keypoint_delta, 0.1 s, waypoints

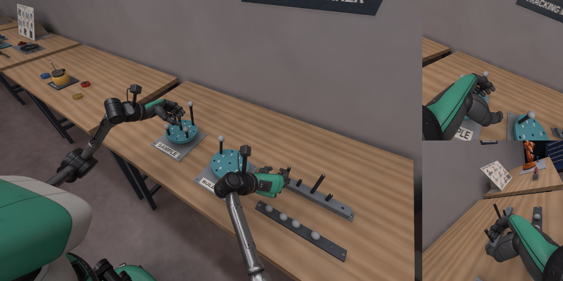R 202 543 384, 38 53 76, 90 -1 -44, 19, tips 16 32 124, 23 66 125, 6 65 125, -10 40 65, -22 39 59. L -131 452 570, 81 58 -7, -8 -1 -100, 52, tips 15 -14 125, 21 -80 126, 4 -81 125, -12 -81 122, -27 -83 109. Base. Camera 652, -2 71 70, 100 3 0

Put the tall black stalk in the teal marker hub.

R513506490515498497519499486t500500500i500499500m500501500r500501501l500501501 L501500501498500494499501503t500501500i500500500m500500500r500500500l499499500 B500500500
